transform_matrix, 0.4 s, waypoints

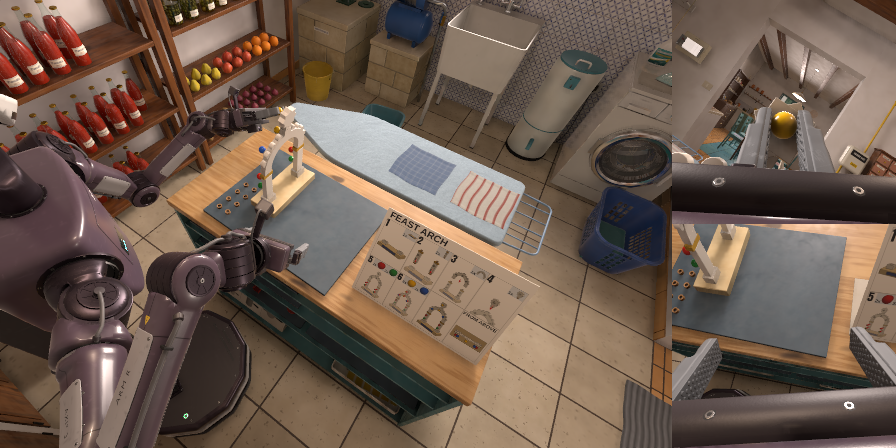R 412 -253 372, 58 41 -71, 57 -82 0, 110. L 644 137 374, 59 -69 42, -78 -37 49, 21. Base. Camera 253 -610 968, 39 44 -81, 80 -60 6
right matrix: 0.581 0.570 0.581 0.412 0.400 -0.822 0.406 -0.253 0.709 -0.004 -0.706 0.372; gripper: 0.110
left matrix: 0.182 -0.785 0.593 0.644 0.623 -0.375 -0.687 0.137 0.761 0.494 0.420 0.374; gripper: 0.021
base: 0.000 0.000 0.000

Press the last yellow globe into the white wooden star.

right matrix: 0.581 0.570 0.581 0.412 0.401 -0.822 0.406 -0.253 0.708 -0.003 -0.706 0.372
left matrix: 0.167 -0.798 0.579 0.638 0.674 -0.336 -0.658 0.154 0.720 0.500 0.482 0.372; gripper: 0.000
